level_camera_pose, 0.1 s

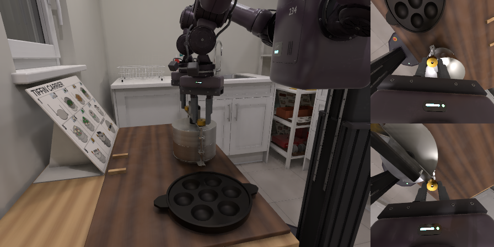R 8 171 733, 1 100 0, -90 1 44, 27. L 44 171 561, 0 100 0, -92 0 39, 27. Base. Camera 1115, -1 31 95, 100 2 0
R502543433501600500410501544027 L511543390500600500408500539027 B500500500

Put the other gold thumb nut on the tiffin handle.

R502543433500600500443501583021 L511543390500600500439500579022
